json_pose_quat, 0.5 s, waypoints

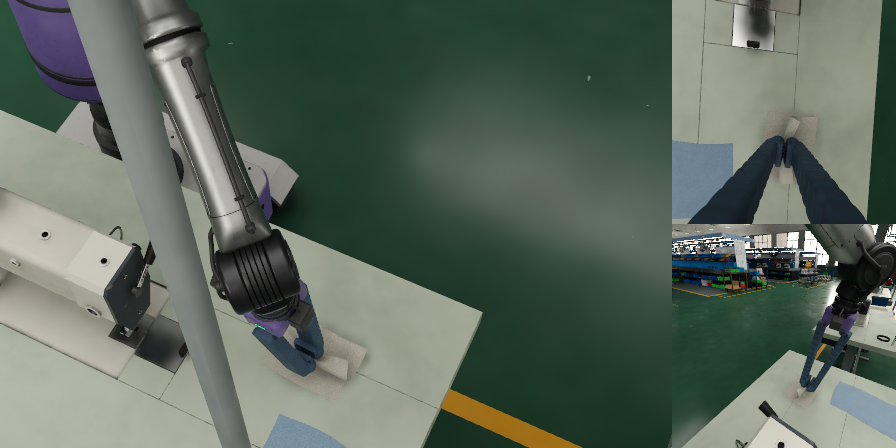R 727 -488 858, 1 19 -98, 6 98 19, 0. Camera 1075 -1035 2330, -24 46 -86, 90 44 -1
{"arm": {"position": [0.727, -0.488, 0.858], "rotation": [0.001, 0.029, 0.995, 0.097], "gripper": 0.000}}

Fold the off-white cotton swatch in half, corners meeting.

{"arm": {"position": [0.726, -0.496, 0.840], "rotation": [0.003, 0.028, 0.994, 0.101], "gripper": 0.002}}
